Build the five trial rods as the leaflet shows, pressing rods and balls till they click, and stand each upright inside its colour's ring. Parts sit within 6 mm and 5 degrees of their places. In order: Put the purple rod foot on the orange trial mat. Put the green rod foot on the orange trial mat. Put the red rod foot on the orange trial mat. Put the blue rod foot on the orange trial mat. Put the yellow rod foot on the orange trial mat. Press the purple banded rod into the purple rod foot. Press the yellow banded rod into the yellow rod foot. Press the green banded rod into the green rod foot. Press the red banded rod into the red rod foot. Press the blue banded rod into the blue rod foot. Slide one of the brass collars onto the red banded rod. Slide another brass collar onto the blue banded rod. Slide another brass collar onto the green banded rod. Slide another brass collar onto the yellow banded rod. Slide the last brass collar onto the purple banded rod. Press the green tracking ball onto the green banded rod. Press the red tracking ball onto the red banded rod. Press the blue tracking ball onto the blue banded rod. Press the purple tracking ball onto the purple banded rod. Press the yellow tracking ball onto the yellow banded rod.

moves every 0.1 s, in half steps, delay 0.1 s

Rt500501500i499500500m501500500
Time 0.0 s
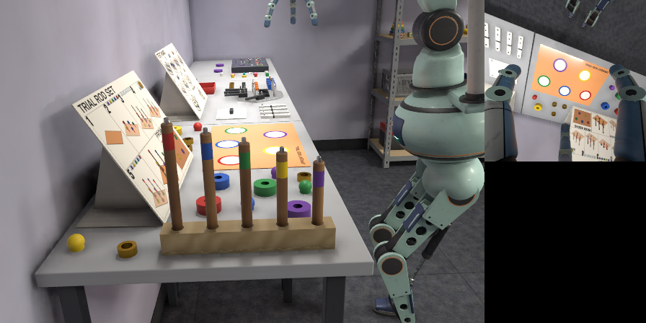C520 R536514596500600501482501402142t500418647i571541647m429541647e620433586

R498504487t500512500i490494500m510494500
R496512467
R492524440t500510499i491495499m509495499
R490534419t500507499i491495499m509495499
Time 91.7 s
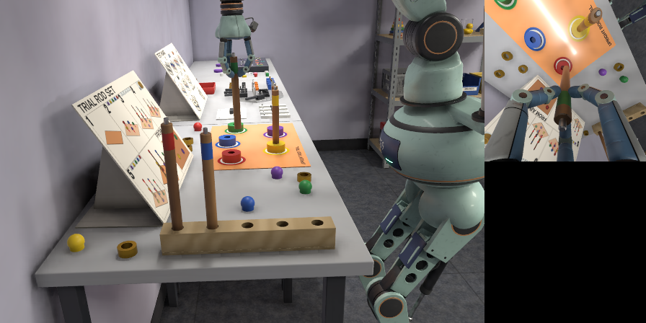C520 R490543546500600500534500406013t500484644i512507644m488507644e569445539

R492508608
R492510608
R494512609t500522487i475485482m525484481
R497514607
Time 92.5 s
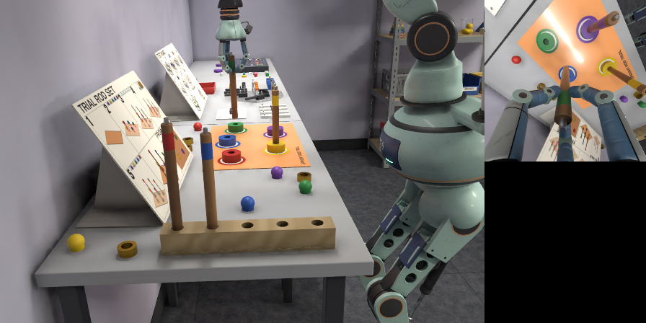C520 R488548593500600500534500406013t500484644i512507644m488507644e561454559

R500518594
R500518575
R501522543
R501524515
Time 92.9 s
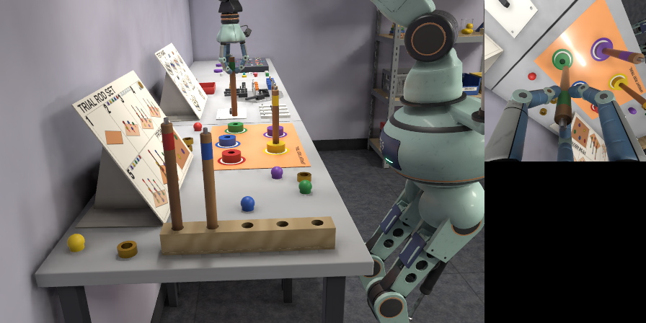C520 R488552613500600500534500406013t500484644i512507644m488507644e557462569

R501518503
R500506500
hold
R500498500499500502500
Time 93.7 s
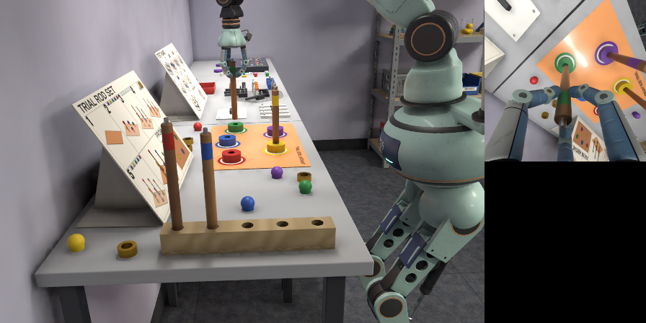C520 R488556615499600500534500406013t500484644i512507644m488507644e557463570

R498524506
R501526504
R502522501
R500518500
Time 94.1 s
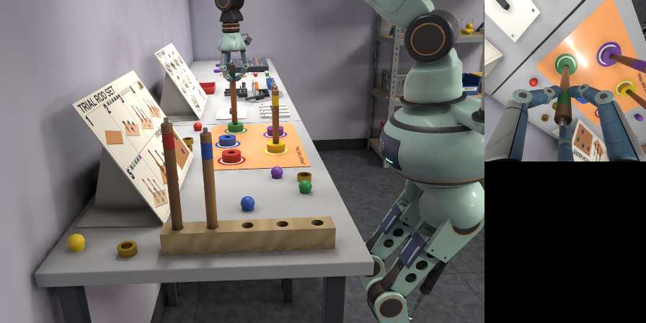C520 R488559616499600500534500406013t500484644i512507644m488507644e556465571

R498514499
R500508500
hold
hold
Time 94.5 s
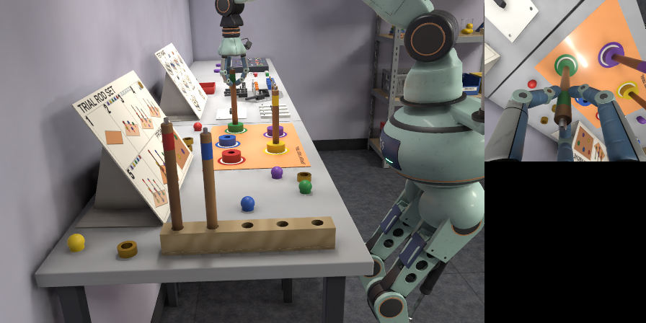C520 R488563616499600500534500406013t500484644i512507644m488507644e555466572

hold
R500508500
R500516500
R500520500
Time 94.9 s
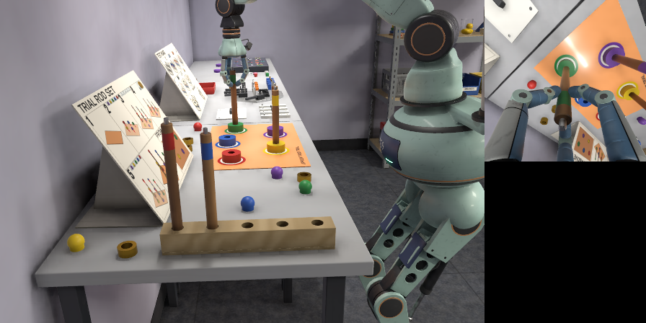C520 R488564616499600500534500406013t500484644i512507644m488507644e555466572

R500518500
R500516500
R500514500
R500508500
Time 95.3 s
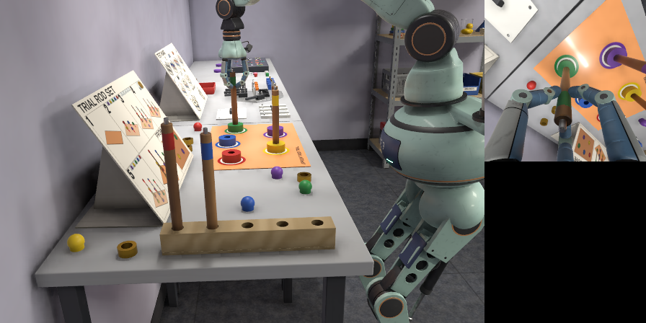C520 R488565616499600500534501406013t500484644i512507644m488507644e554467572

R500500500
R500494500
R500488500
R500484500
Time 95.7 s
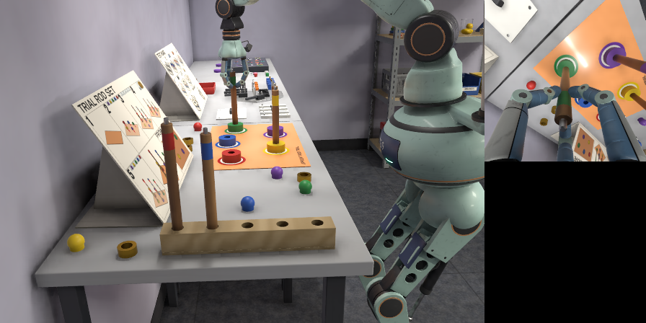C520 R488564616499600500534500406013t500484644i512507644m488507644e555467572

R500482500
hold
hold
hold
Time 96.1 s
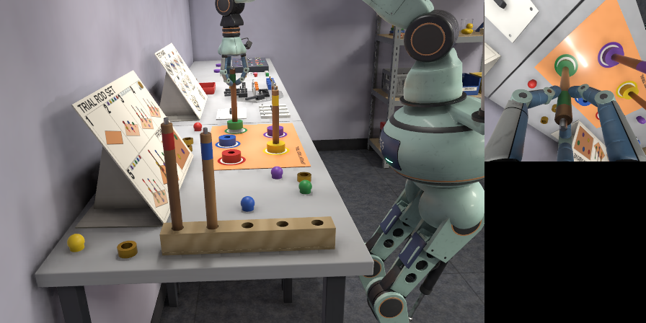C520 R488562616499600500534500406013t500484644i512507644m488507644e555466572

hold
hold
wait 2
R503502499
R504508499
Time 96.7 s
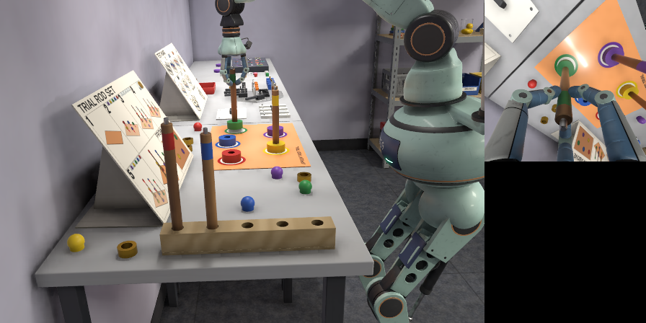C520 R488562616499600500534500406013t500484644i512507644m488507644e555466572

R503512499
R503512499t500517490i481488486m519487486
R501506498t500506497i493496496m507495496
Rt500499500i501500500m499500500
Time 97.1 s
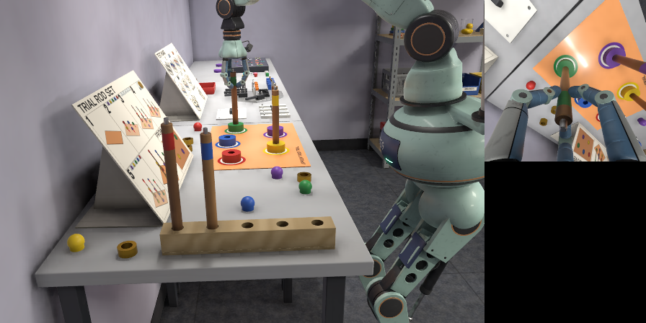C520 R489565616499600500534500406014t500484644i512507644m488507644e555466572

R500504500t500497500i502501500m498501500
Rt500495500i504502500m496502500
Rt500492501i508505501m493504501
Rt500494502i509505502m491505502
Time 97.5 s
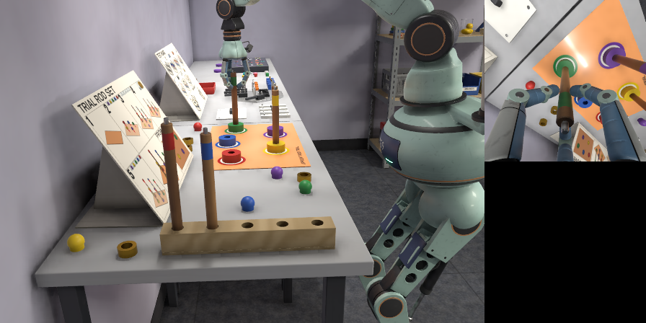C520 R489565616499600500534500406022t500479644i515509644m484509644e555466572

Ri506503502m494504502
Rt500498501m497502501
hold
hold
R500478500
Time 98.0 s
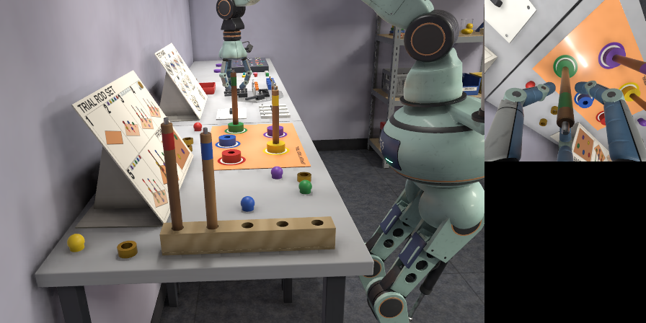C520 R489565616499600500534500406037t500474646i523513646m477513646e555466572

R500456500
R500440500
R502436501t500498500i501501500m499501500
R501440498
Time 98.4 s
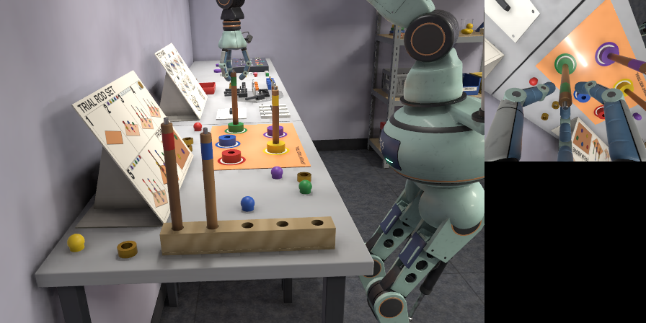C520 R489555616499600500534500406037t500473646i523513646m477514646e557463571

R500452494t500499500m499500500
R500460483
R500462472
R499456451500502500500
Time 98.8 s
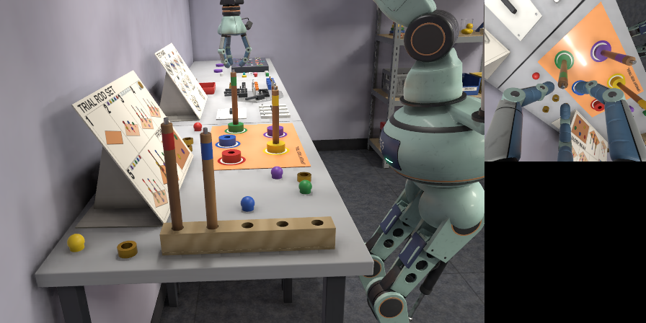C520 R489545613499600500534500406040t500472646i524514647m476514646e559459568

R499450432500506500500
R501448417501508498500
R501454411499510497500
R500460402498512499500
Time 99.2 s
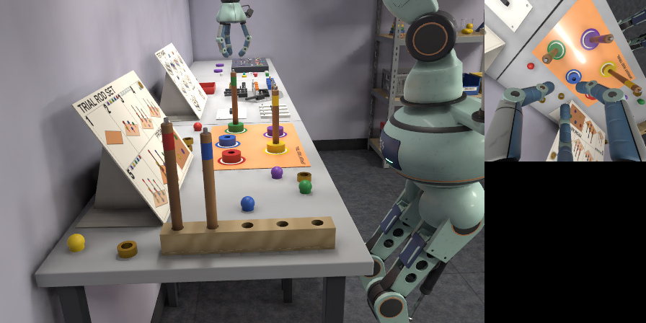C520 R489536601499600501530501405040t500472646i524514647m476514646e564453560

R502468401498512499500
R503476399498512499500
R502484396498514499500
R502492396498516499500
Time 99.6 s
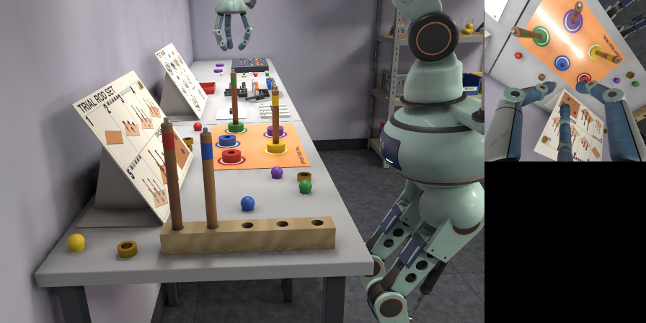C520 R489528576499600500520501402040t500472646i524514647m476514646e569446550

R502498394498516499500
R502502396500514500500
R502506396500514500500
R504510395498514499500
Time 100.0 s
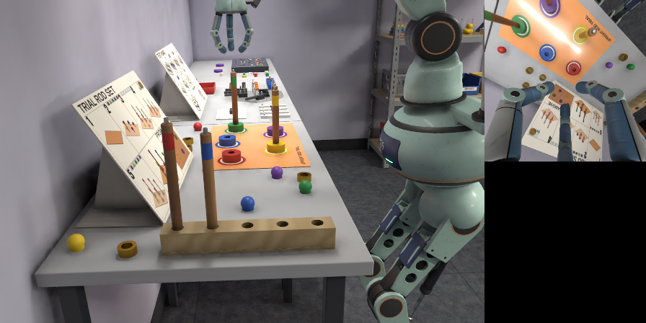C520 R489528553499600501509501400040t500472646i524514647m476514646e573443542

R503512399498516499500
R503514399498516499500
R504514397498514499500
R504512395498514499500
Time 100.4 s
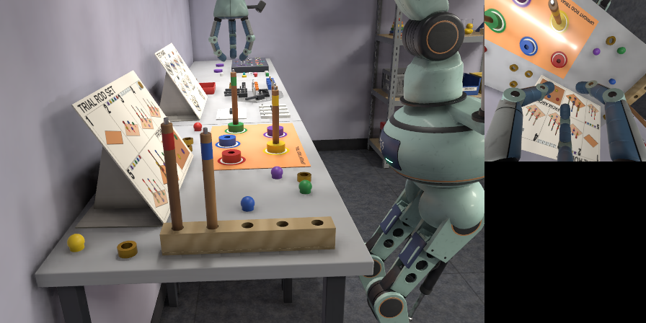C520 R490531531499600501497501400040t500472646i524514647m476514646e573442535

R506512398498512499500
R506514398498512499500
R504516397498512499500
R502518401498510499500
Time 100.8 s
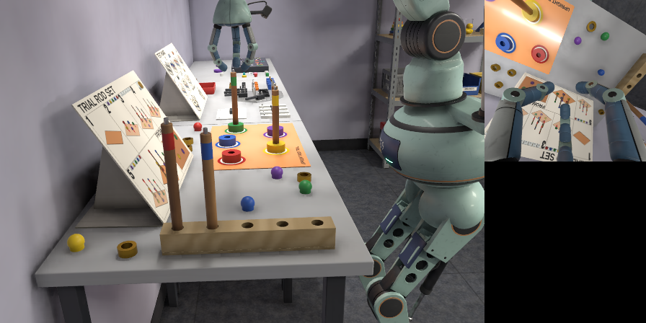C520 R491533511500600501489501401040t500472646i524514647m476514646e572443528

R503522405500508500500
R502522424499506502500
R500520447
R500510472
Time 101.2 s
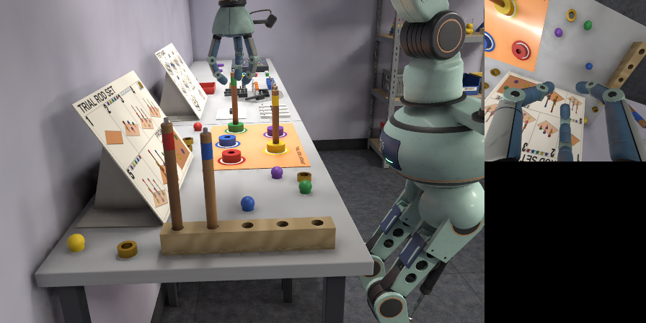C520 R492538489499600501482501402040t500472646i524514647m476514646e568447521

hold
hold
hold
hold
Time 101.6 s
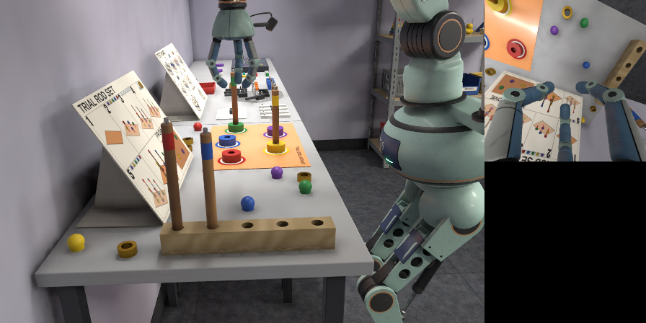C520 R491539487499600500482500402040t500472646i524514647m476514646e568448519

B501500500
B507504500
B519512500
B531521500
B541527500
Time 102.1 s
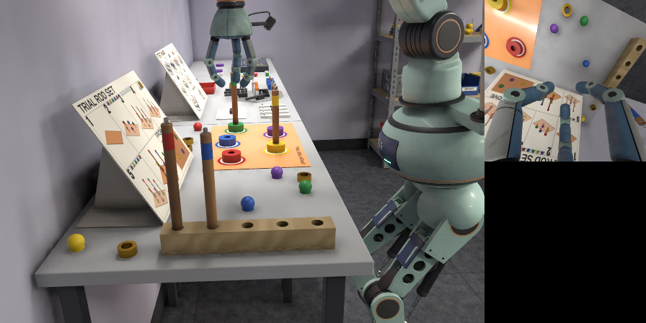C520 R489538486499600500482499402040t500472646i524514647m476514646e564448517

B545529500
B544529500
B539526500
B531520500
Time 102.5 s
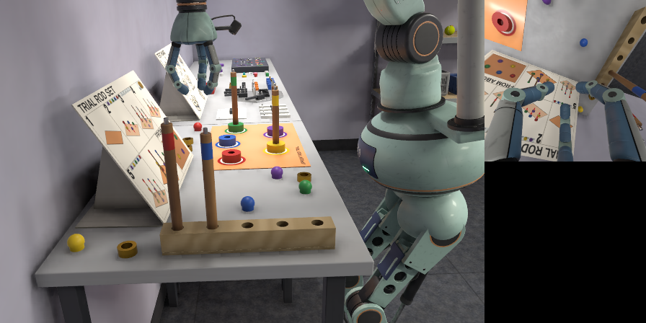C520 R469539473499600500482500402040t500472646i524514647m476514646e546448505

B518511500
hold
hold
hold
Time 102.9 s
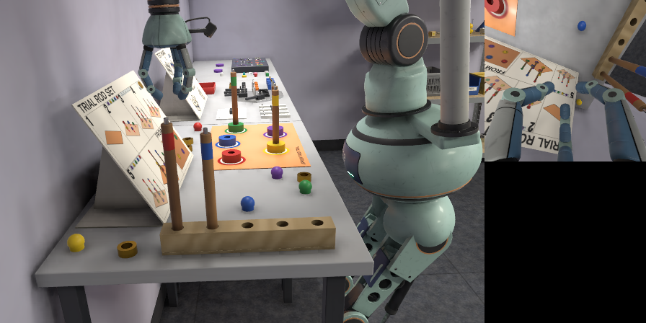C520 R459539467500600500482500402040t500472646i524514647m476514646e536448499

hold
hold
hold
R502500501
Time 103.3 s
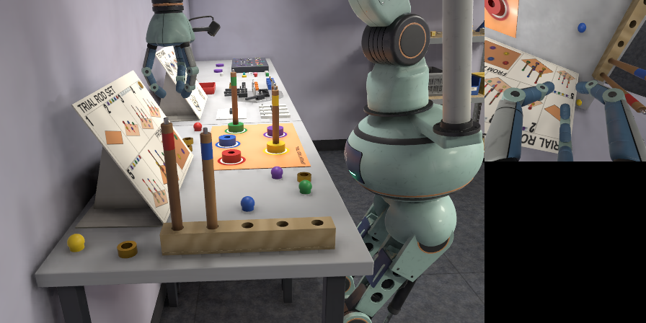C520 R461539468499600500482500402040t500472646i524514647m476514646e537448500

hold
hold
R499488480
R500472460500502500500
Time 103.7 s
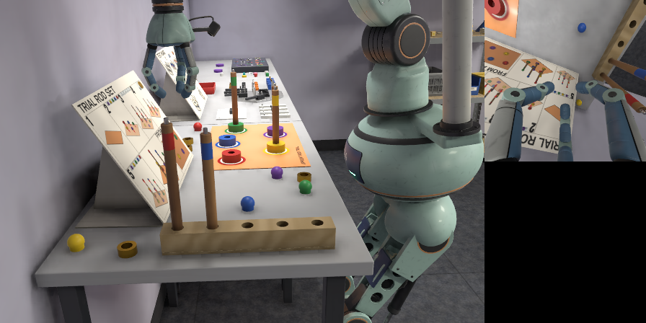C520 R461539468499600500482500402040t500472646i524514647m476514646e537448499

R499456438500506500500
R498444423500510500500
R500442413500512500500
R501452409500512500500
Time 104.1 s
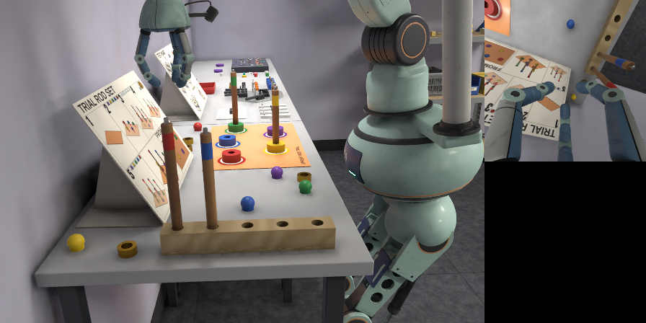C520 R460530455499600500478500403040t500472646i524514647m476514646e536449495

R503476403498514499500
R503502399498514499500
R503532411500510500500
R502552430500506500500
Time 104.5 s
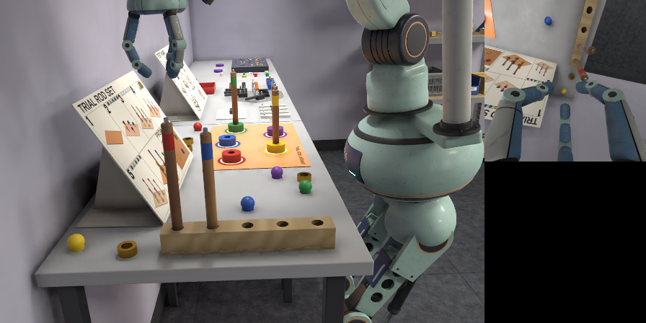C520 R461524435499600500468500405040t500472646i524514647m476514646e533456484

R502556460
R501546485
R501526498
hold
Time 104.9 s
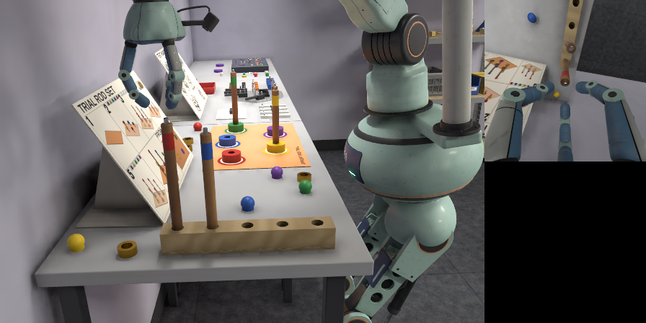C520 R461535425499600501465500406040t500472646i524514647m476514646e530462477

hold
hold
hold
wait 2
R504518501
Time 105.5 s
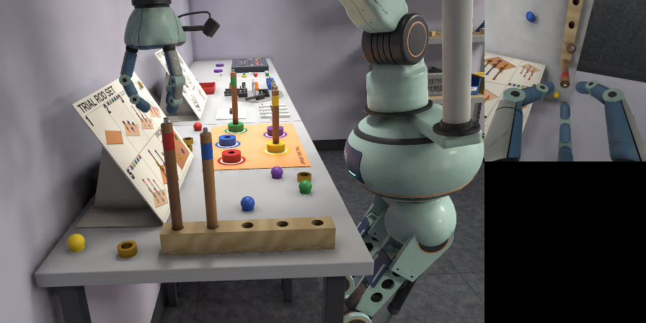C520 R461536425499600500466500406040t500472646i524514647m476514646e530462478

R506536502
R504552501
R501560503t500504500i496497500m504498500
R499560502
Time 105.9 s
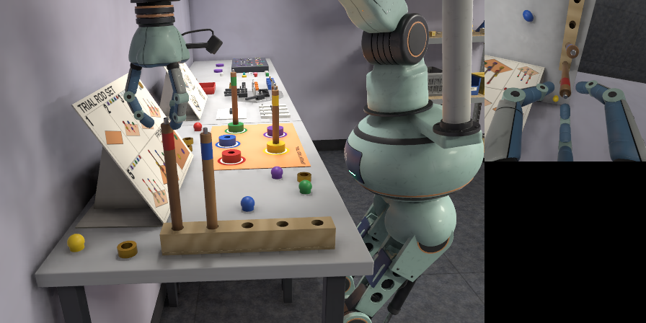C520 R462544425499600500466500406039t500472646i524514647m476514646e530462477

R500550500t500504500i496498500m504498500
R500540500t500503499i496498498m504498498
R500528500t500511496i487492494m513492494
R500514500t500503499i495497498m505497498
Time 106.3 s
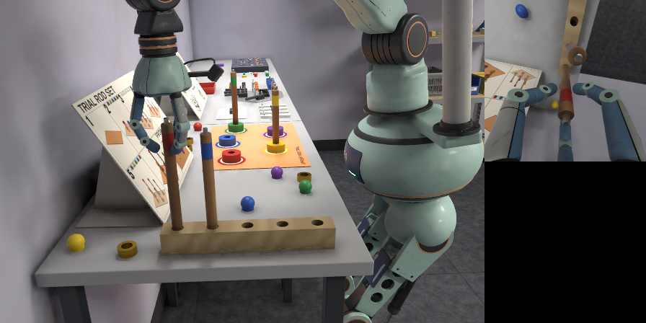C520 R462555425499600500466500406027t500478646i518510645m482511645e528465476

Rt500507497i490494496m510494496
Rt500496502i506504503m494504503
Rt500505499i494497498m506497498
Rt500515493i482490489m518490489
Rt500524486i471484478m528484479
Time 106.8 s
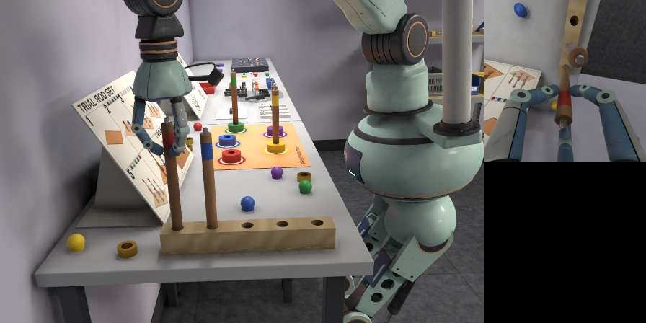C520 R462556425499600500466500406016t500483645i513508644m487508644e527466476

Rt500522487i474485479m526485480
Ri474485480m525485481
hold
hold
R500478500
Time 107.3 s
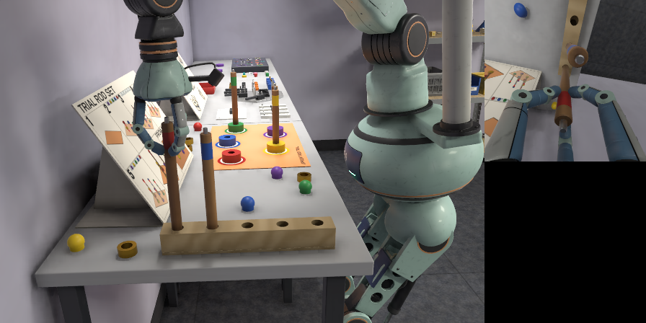C520 R462556425499600500466500406013t500484644i512507644m488507643e527466476

R500454500
R502442501
R501444503
R506456519
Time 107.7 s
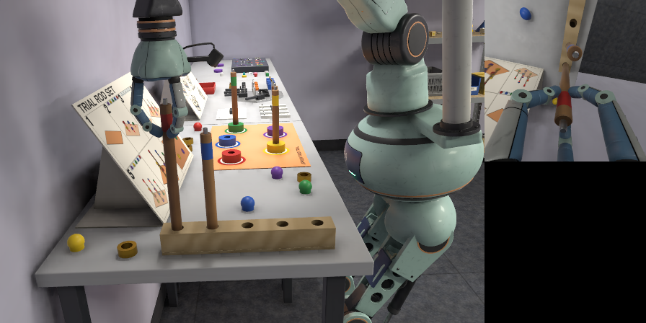C520 R462546425499600500466500406013t500484644i512507644m488507643e529463477

R510470542
R517474570
R522470591
R525468601
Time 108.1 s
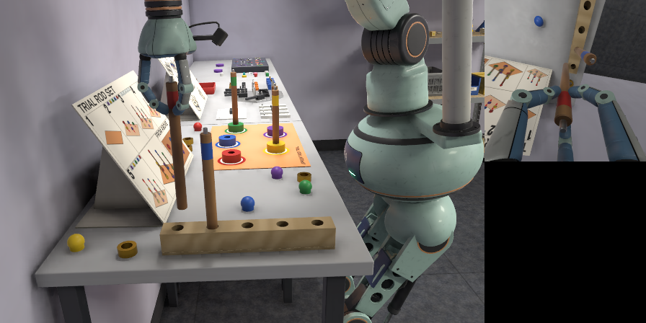C520 R464540434499600500466500406013t500484644i512507644m488507643e533456483

R524468604
R520470603
R520470603
R518474602
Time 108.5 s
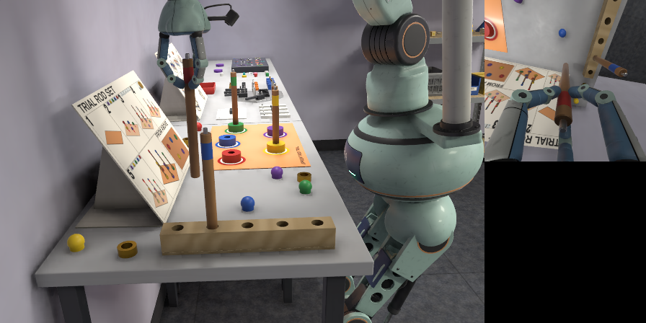C520 R470533459499600500466499406013t500484644i512507644m488507643e542445497

R517478604
R517484604
R517488604i475484481m526486481
R518496609
